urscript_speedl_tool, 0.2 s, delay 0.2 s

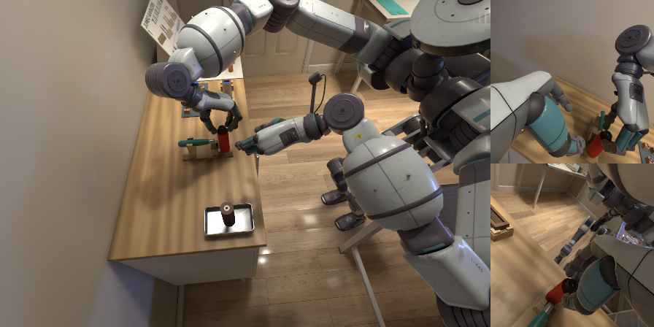R -89 544 524, 0 100 -2, 93 0 38, 32, tips 21 32 153, 34 84 154, 9 84 154. L 5 478 420, -53 65 55, 72 0 70, 36, tips 21 -19 153, 21 -97 155, 9 -54 93. Base. Camera 1556, -1 82 57, 100 2 0

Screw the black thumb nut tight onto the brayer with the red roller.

speedl(in_tool([0.002, 0.003, 0.001, -0.01, 0.00, -1.94]), a=5) # right
rq_move(187) # right
set_thumb([0.000, 0.000, 0.000]) # right
set_index([0.000, 0.000, 0.000]) # right
set_middle([0.000, 0.000, 0.000]) # right
speedl(in_tool([0.000, 0.000, 0.000, 0.00, 0.00, 0.00]), a=5) # left
rq_move(177) # left
set_thumb([0.000, 0.000, 0.000]) # left
set_index([0.000, 0.000, 0.000]) # left
set_middle([0.000, 0.000, 0.000]) # left
set_base([0.000, 0.000, 0.00])
